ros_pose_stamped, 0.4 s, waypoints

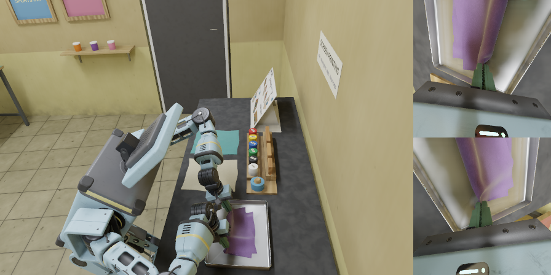R 508 -118 55, 37 1 -93, 93 1 37, 2. L 505 70 55, 37 0 -93, -93 -1 -37, 3. Base. Camera 617 -844 1112, -16 80 -58, 99 13 -9
right_pose: {position: {x: 0.5079, y: -0.1182, z: 0.0546}, orientation: {x: 0.692, y: 0.697, z: 0.135, w: 0.131}}
right_gripper: {position: 0.0018}
left_pose: {position: {x: 0.5055, y: 0.0697, z: 0.0552}, orientation: {x: -0.700, y: 0.690, z: -0.131, w: 0.131}}
left_gripper: {position: 0.0028}
base: {forward: 0.0000, left: 0.0000, turn_left: 0.000}

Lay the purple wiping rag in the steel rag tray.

right_pose: {position: {x: 0.4880, y: -0.1182, z: 0.0363}, orientation: {x: 0.689, y: 0.694, z: 0.150, w: 0.146}}
right_gripper: {position: 0.0015}
left_pose: {position: {x: 0.4844, y: 0.0694, z: 0.0362}, orientation: {x: -0.696, y: 0.687, z: -0.149, w: 0.148}}
left_gripper: {position: 0.0050}
base: {forward: 0.0000, left: 0.0001, turn_left: 0.000}
